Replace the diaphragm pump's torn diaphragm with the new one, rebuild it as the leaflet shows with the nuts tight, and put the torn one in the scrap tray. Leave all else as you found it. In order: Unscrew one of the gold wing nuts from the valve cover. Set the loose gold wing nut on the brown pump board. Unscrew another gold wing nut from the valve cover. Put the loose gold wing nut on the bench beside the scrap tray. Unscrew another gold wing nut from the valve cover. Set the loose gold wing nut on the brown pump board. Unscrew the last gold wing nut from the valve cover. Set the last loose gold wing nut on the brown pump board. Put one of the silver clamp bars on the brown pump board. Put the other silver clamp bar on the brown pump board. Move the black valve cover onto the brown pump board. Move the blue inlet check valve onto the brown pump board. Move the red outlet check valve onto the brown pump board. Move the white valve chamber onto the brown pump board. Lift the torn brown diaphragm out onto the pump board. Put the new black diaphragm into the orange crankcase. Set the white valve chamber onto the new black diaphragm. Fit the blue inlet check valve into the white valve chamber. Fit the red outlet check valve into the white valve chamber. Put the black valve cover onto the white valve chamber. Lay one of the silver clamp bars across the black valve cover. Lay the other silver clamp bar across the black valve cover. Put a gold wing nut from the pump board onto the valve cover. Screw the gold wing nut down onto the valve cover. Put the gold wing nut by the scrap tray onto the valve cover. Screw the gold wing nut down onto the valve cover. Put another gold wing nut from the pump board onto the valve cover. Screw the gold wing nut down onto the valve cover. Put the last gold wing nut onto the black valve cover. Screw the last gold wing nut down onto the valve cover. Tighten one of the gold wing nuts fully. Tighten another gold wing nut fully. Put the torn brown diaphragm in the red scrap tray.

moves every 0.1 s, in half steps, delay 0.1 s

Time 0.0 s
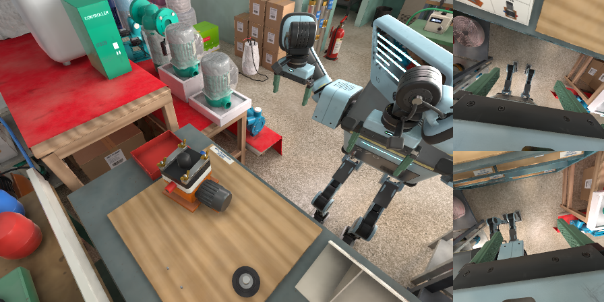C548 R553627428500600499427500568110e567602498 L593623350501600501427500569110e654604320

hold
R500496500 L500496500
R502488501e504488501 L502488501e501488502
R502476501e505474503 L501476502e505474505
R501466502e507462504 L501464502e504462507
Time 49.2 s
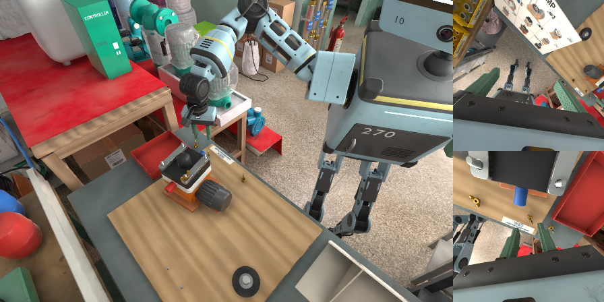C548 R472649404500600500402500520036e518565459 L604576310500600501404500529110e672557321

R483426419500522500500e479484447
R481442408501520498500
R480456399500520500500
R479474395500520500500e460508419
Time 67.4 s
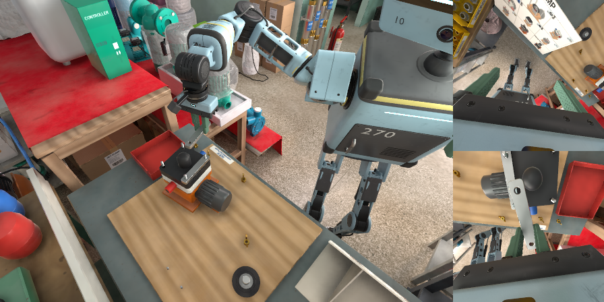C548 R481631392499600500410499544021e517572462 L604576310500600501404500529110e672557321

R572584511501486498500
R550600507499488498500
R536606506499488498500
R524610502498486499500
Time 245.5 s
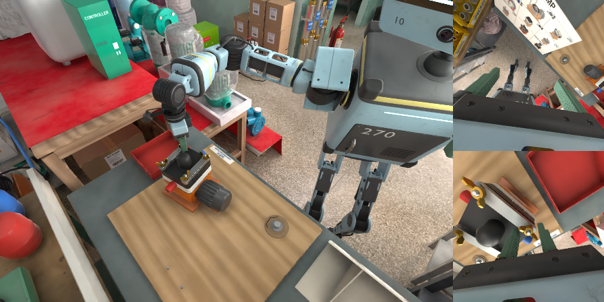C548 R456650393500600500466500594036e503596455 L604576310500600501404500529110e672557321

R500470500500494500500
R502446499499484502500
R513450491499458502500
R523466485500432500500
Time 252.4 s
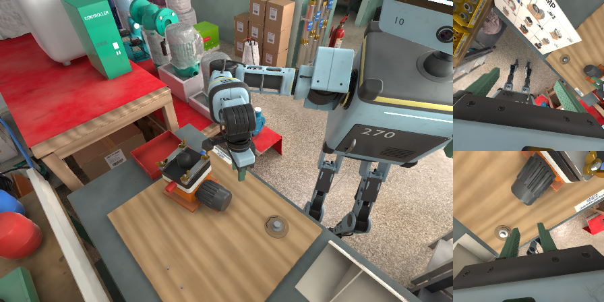C548 R508651356500600500466500594036e494612429 L604576310500600501404500529110e672557321

R571554451e496540431
R569556450
R567564452
R564566455
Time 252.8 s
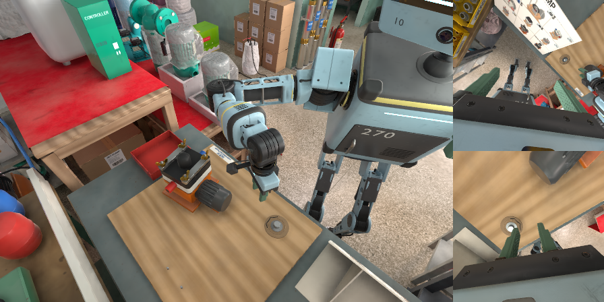C548 R524663346500600500466500594036e494621413 L604576310500600501404500529110e671557322

R556572463
R544572468
R528562481
R513546491
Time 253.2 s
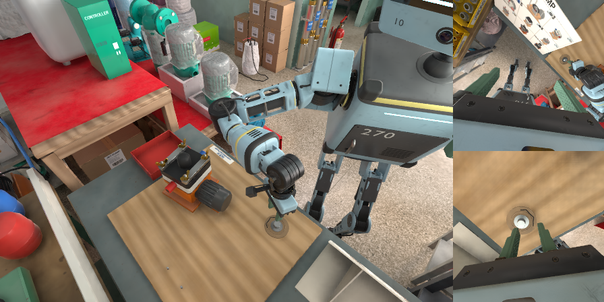C548 R535679338500600500466500594036e496631404 L604576310500600501404500529110e671557321

R503524497
R502510499
hold
hold
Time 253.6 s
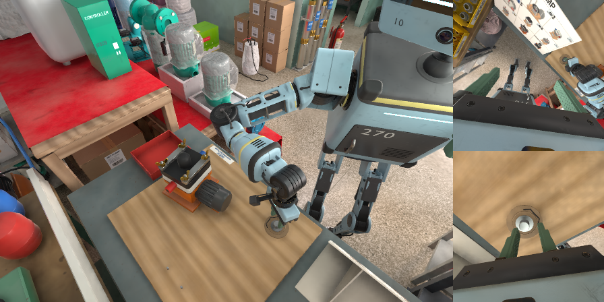C548 R536683337500600500466500594036e497632404 L604576310500600501404500529110e672557322

R498500491
R498502485
R499502487
hold
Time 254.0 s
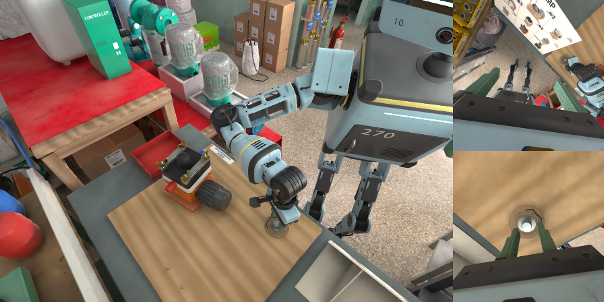C548 R535684335500600500466500594036e497633402 L604576310500600501404500529110e671557321

hold
hold
R500512500
R500522500
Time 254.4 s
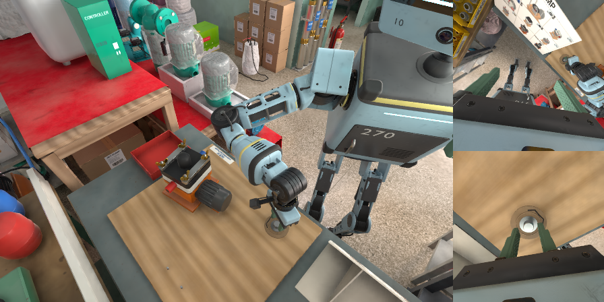C548 R535684335500600500466500594036e497633402 L604576310500600501404500529110e672557321

R500522500
R500514500
R500508500
hold
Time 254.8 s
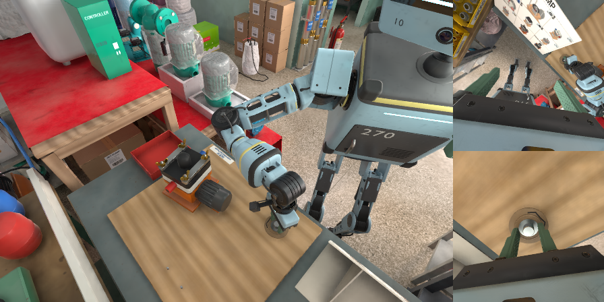C548 R535688335500600500466500594036e498634402 L604576310500600501404500529110e671557321

hold
R500500500500500500464
hold
hold
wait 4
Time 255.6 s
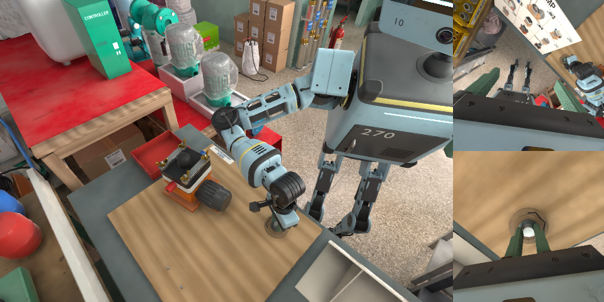C548 R535688335500600500466500594021e498634402 L604576310500600501404500529110e671557321

hold
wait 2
R498476501
R492448506
R479424517
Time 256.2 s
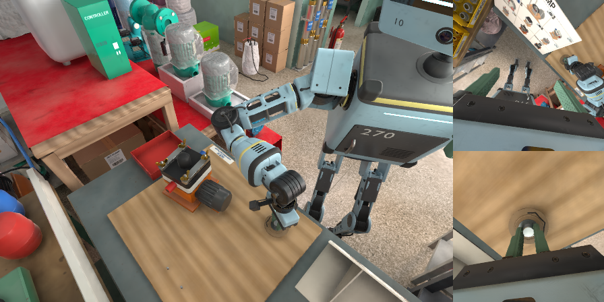C548 R535683335500600500466500594021e497632403 L604576310500600501404500529110e671557321

R465416530
R454416539
R444420547
R438428552
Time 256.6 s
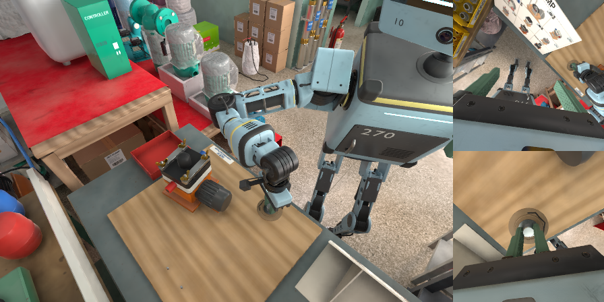C548 R525665343500600499466501594021e494622413 L604576310500600501404500529110e672557321

R436432553
R433438555
R429440557
R428444559
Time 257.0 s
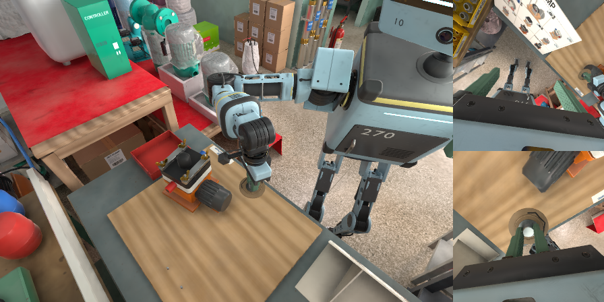C548 R511651355500600499466501594021e494611429 L604576310500600501404500529110e672557321

R428448561
R426452561
R423456562
R421460563
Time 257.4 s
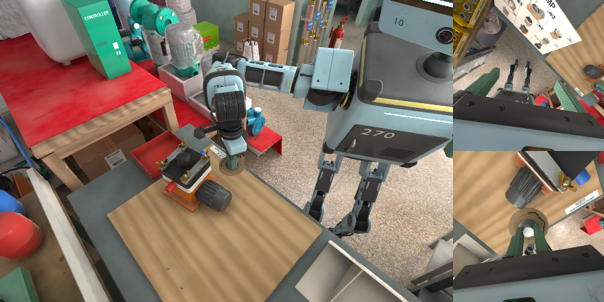C548 R495640369500600499466501594021e498601445 L604576310500600501404500529110e672557321

R421462563e520478547
R421468563e518486540
R418474565
R418480567
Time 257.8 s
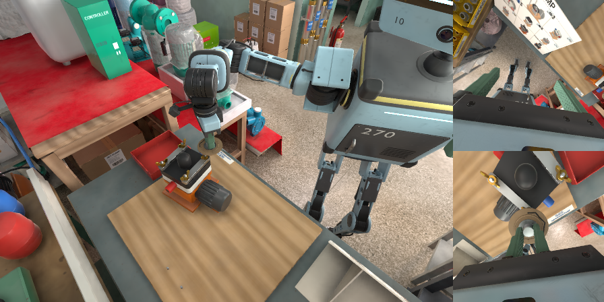C548 R478633383500600499466501594021e502597454 L604576310500600501404500529110e672557321

R417484569
R415492568
R415502568500500500500
R416514566
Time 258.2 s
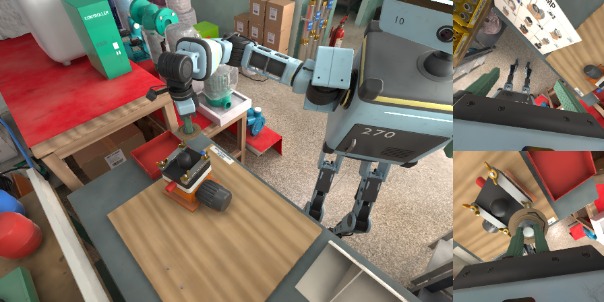C548 R460631398500600499466501594021e505594458 L604576310500600501404500529110e672557321

R418524565e498506499
R423540562
R429556555
R437570549
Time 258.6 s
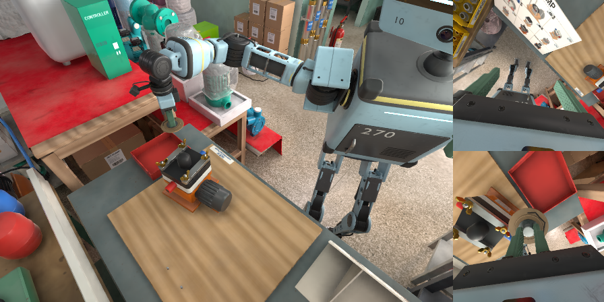C548 R443639412501600500466501594021e504596458 L604576310500600501404500529110e672557321

R446582539
R457594530
R469602523
R480604513
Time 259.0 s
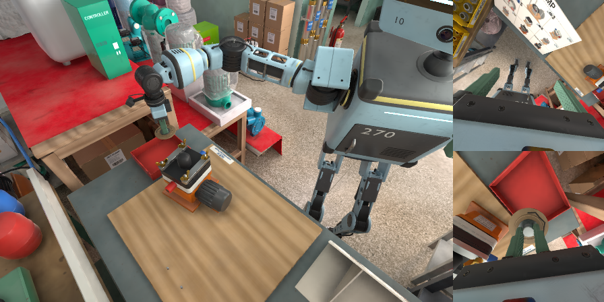C548 R434659420500600500465500594021e502599455 L604576310500600501404500529110e672557321

R488598507
R493578504
R498556501
R500530500
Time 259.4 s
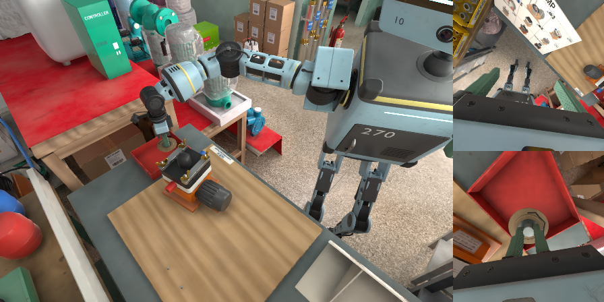C548 R432676421500600500465499594021e501602452 L604576310500600501404500529110e672557321

hold
hold
hold
R502524501498502499500
R502548501
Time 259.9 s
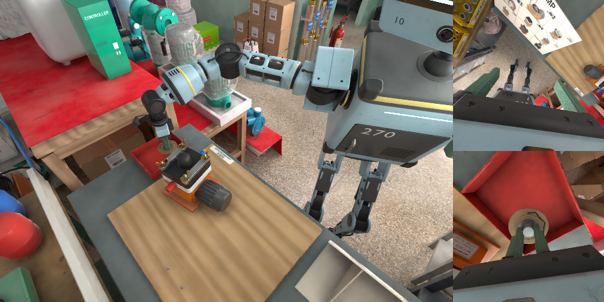C548 R432677421499600500465500594021e500603451 L604576310500600501404500529110e672557321

R502552499
R500542500
R500530500
R502520501
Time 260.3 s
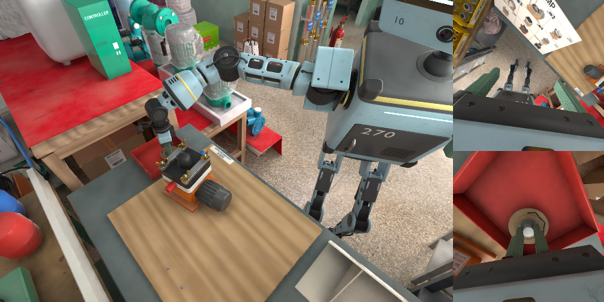C548 R432688421500600500466500594021e499605449 L604576310500600501404500529110e672557321

hold
R502504501501500498500
R500504500
hold
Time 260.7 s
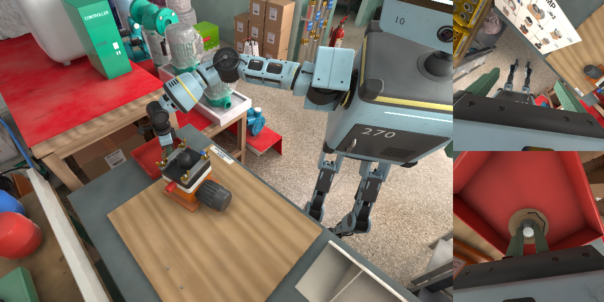C548 R432689421500600500466500594021e499605448 L604576310500600501404500529110e672557321

R500506500501500498517
hold
hold
R500500500498500499500
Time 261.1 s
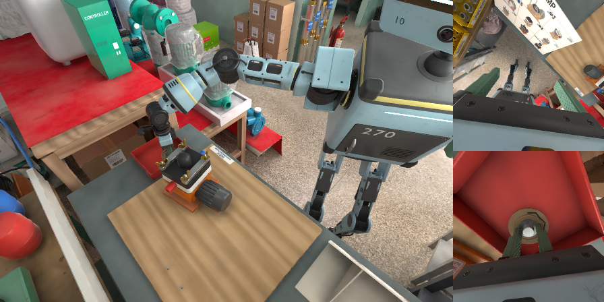C548 R432690421500600501466500594038e499606448 L604576310500600501404500529110e672557321

hold
hold
hold
R502464499
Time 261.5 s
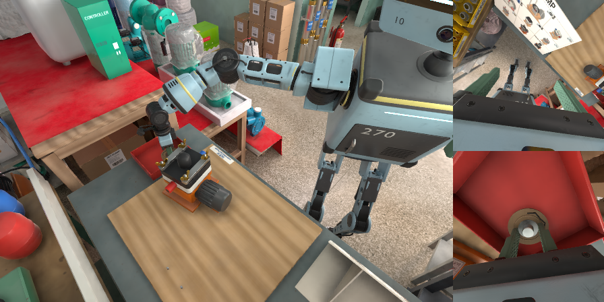C548 R432690421500600500466500594038e499606448 L604576310500600501404500529110e672557321

R506426500500500500532
R518404501e523476546
R535404499e528472551
R548416498
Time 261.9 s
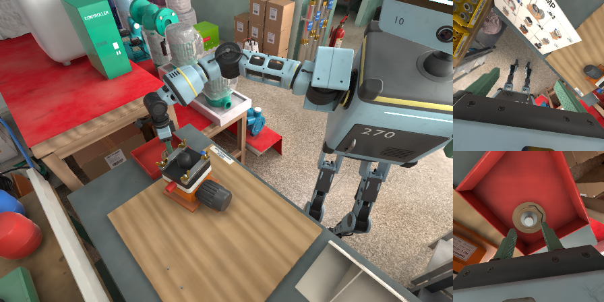C548 R435674421500600500466500594064e503600457 L604576310500600501404500529110e672557321

R554434498
R551462497
R538484496
R519496497
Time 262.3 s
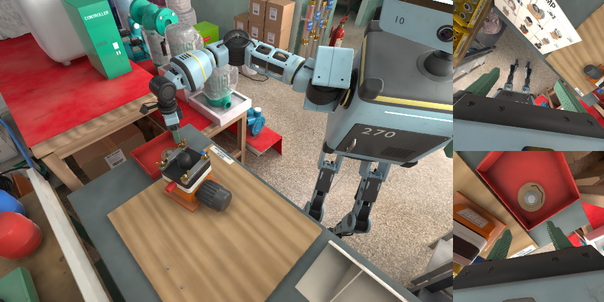C548 R446662420500600500466500594070e509595465 L604576310500600501404500529110e672557321

hold
hold
hold
R513478520
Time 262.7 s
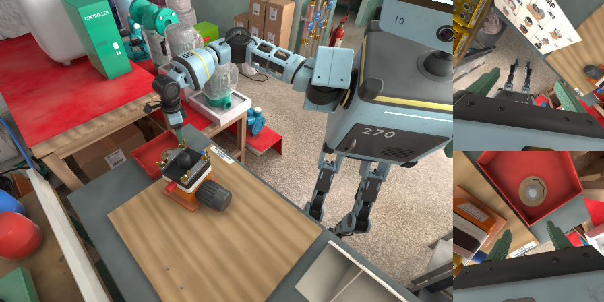C548 R447662420500600500466501594070e509595465 L604576310500600501404500529110e672557321

R526454540
R535438553
R537436554
R531444548
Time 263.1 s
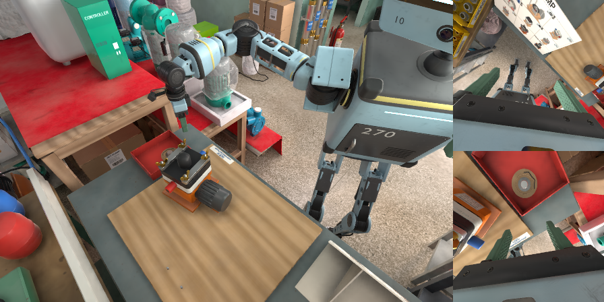C548 R454650430500600500466500594070e518589474 L604576310500600501404500529110e672557321

R522458535
R512478518
hold
hold
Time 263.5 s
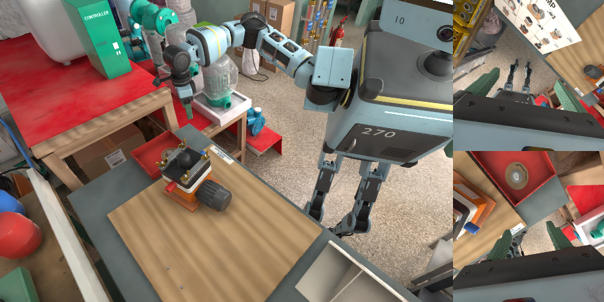C548 R457644435500600499466501594070e522587477 L604576310500600501404500529110e672557321

R498502501502500501500
R499500502
hold
hold
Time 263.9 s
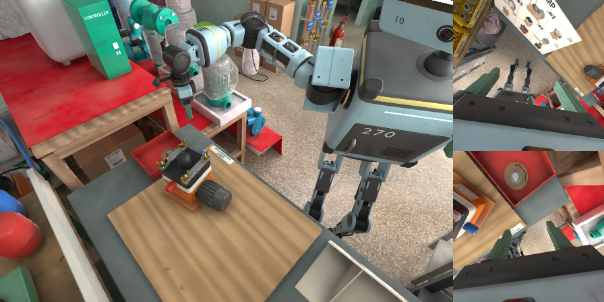C548 R457644435500600500466500594070e522587477 L604576310500600501404500529110e672557321

hold
hold
hold
hold
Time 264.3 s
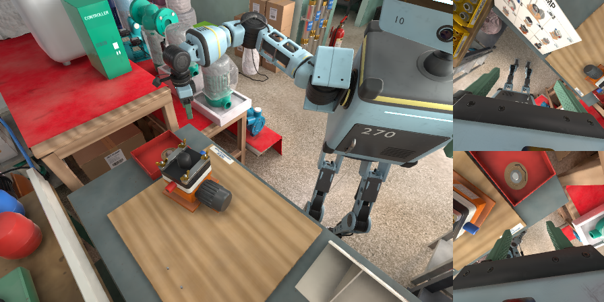C548 R457644435500600500466500594070e522587477 L604576310500600501404500529110e672557321

hold
hold
hold
hold
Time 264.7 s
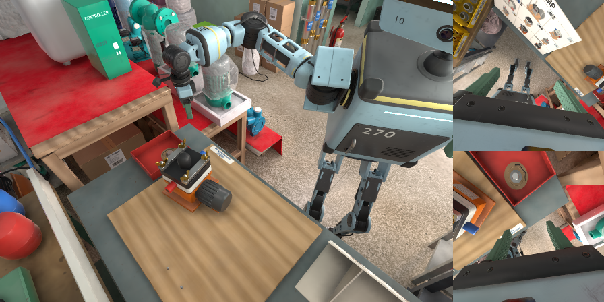C548 R457644435500600500466500594070e522587477 L604576310500600501404500529110e672557321

done
